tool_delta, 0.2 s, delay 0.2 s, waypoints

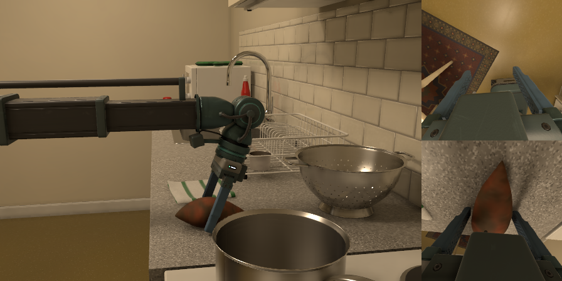R -14 343 790, -36 93 -8, 20 0 -98, 80. L -1076 359 1415, 0 100 0, 99 0 14, 80. Camera 361, 0 22 98, 100 1 0

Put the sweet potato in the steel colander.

R499500499500500500460 L500500500500500500500
